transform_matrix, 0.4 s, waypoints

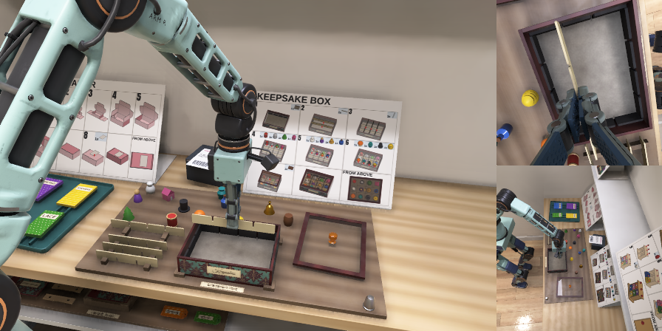R 525 -106 102, 0 1 -100, -98 -18 0, 1. Base. Camera -121 -385 626, 82 31 -48, 36 -93 2
matrix: 0.184 -0.983 -0.002 0.525 -0.983 -0.184 0.008 -0.106 -0.008 0.001 -1.000 0.102; gripper: 0.001
base: 0.000 0.000 0.000

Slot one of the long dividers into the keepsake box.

matrix: 0.182 -0.983 0.003 0.525 -0.983 -0.182 0.001 -0.108 0.000 -0.003 -1.000 0.095; gripper: 0.000
